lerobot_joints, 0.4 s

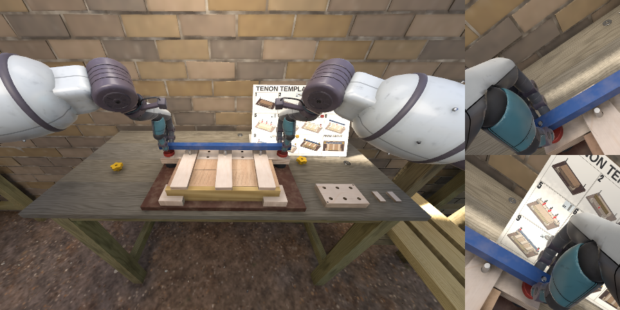R joints 119 44 -72 114 59 -85 58, 763 -98 117, 0 0 -100, 99 15 0, 17, tips 21 39 153, 31 76 155, 6 77 154. L joints 145 71 -101 123 65 -74 64, 699 323 118, 0 0 -100, -99 -14 0, 17, tips 22 -40 153, 31 -77 154, 6 -77 154. Torso joints 280. Camera 265 13 423, 79 12 -60, 15 -99 0
{"right_j1.pos": 118.7, "right_j2.pos": 44.4, "right_j3.pos": -71.6, "right_j4.pos": 114.0, "right_j5.pos": 58.8, "right_j6.pos": -84.8, "right_j7.pos": 57.7, "right_grip.pos": 14, "right_thumb_x.pos": 21.4, "right_thumb_y.pos": 38.8, "right_thumb_z.pos": 153.0, "right_index_x.pos": 30.9, "right_index_y.pos": 76.0, "right_index_z.pos": 154.9, "right_middle_x.pos": 5.9, "right_middle_y.pos": 76.7, "right_middle_z.pos": 154.4, "left_j1.pos": 144.6, "left_j2.pos": 70.9, "left_j3.pos": -101.3, "left_j4.pos": 123.3, "left_j5.pos": 65.5, "left_j6.pos": -74.3, "left_j7.pos": 64.3, "left_grip.pos": 14, "left_thumb_x.pos": 21.8, "left_thumb_y.pos": -39.6, "left_thumb_z.pos": 153.0, "left_index_x.pos": 30.7, "left_index_y.pos": -76.8, "left_index_z.pos": 154.4, "left_middle_x.pos": 6.5, "left_middle_y.pos": -77.3, "left_middle_z.pos": 154.5, "t1.pos": 279.6}

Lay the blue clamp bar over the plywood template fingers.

{"right_j1.pos": 118.1, "right_j2.pos": 44.5, "right_j3.pos": -71.7, "right_j4.pos": 114.2, "right_j5.pos": 58.3, "right_j6.pos": -84.4, "right_j7.pos": 57.7, "right_grip.pos": 2, "right_thumb_x.pos": 22.9, "right_thumb_y.pos": 63.0, "right_thumb_z.pos": 144.9, "right_index_x.pos": 30.0, "right_index_y.pos": 59.1, "right_index_z.pos": 148.9, "right_middle_x.pos": 6.0, "right_middle_y.pos": 68.3, "right_middle_z.pos": 151.0, "left_j1.pos": 143.9, "left_j2.pos": 71.0, "left_j3.pos": -101.4, "left_j4.pos": 123.4, "left_j5.pos": 64.8, "left_j6.pos": -73.7, "left_j7.pos": 64.6, "left_grip.pos": 2, "left_thumb_x.pos": 25.8, "left_thumb_y.pos": -64.7, "left_thumb_z.pos": 144.0, "left_index_x.pos": 29.8, "left_index_y.pos": -59.9, "left_index_z.pos": 148.4, "left_middle_x.pos": 6.5, "left_middle_y.pos": -67.3, "left_middle_z.pos": 149.5, "t1.pos": 279.7}
